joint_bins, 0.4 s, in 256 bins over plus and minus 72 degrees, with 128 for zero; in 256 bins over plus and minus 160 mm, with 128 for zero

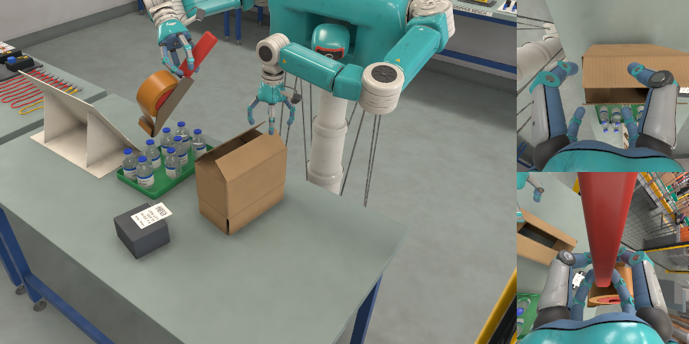R joints 61 50 -31 93 95 -72 66, 548 -147 487, 28 71 -65, 94 -34 4, 27, tips 0 -20 122, 20 0 122, 0 20 123, -21 0 122. L joints 75 17 -66 97 77 -97 -53, 367 -16 301, 0 -1 -100, 81 58 -1, 90, tips 0 52 123, 52 0 123, 0 -51 123, -52 0 123. Torso joints 645. Base. Camera 1292 589 969, -65 -45 -61, -58 81 1

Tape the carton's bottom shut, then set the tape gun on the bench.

126 109 136 96 147 136 140 24 128 128 128 128 128 128 128 128 128 128 128 128 127 127 127 128 127 128 130 182 128 128 128 128 128 128 128 128 128 128 128 128 128 128 128 128
